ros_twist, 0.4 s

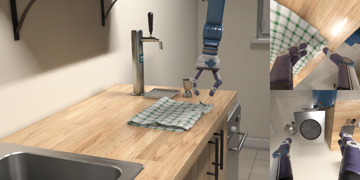R 532 -233 1334, 0 0 -100, 0 100 0, 126, tips 0 -75 146, 12 74 147, -12 74 147. L 426 291 977, 11 12 -99, -86 -49 -15, 42, tips 0 30 145, 12 -29 146, -12 -30 147. Camera 76 1709 1340, 40 -88 -23, -91 -41 -4

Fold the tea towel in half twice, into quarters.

right_twist: {linear: {x: 0.000, y: 0.000, z: 0.000}, angular: {x: 0.00, y: 0.00, z: 0.00}}
right_gripper: {position: 0.126}
right_thumb: {thumb_x: 0.000, thumb_y: 0.000, thumb_z: 0.000}
right_index: {index_x: 0.000, index_y: 0.000, index_z: 0.000}
right_middle: {middle_x: 0.000, middle_y: 0.000, middle_z: 0.000}
left_twist: {linear: {x: 0.016, y: -0.001, z: -0.015}, angular: {x: -0.21, y: 0.17, z: 0.29}}
left_gripper: {position: 0.033}
left_thumb: {thumb_x: 0.000, thumb_y: -0.007, thumb_z: -0.001}
left_index: {index_x: 0.000, index_y: 0.005, index_z: -0.001}
left_middle: {middle_x: 0.000, middle_y: 0.006, middle_z: -0.001}
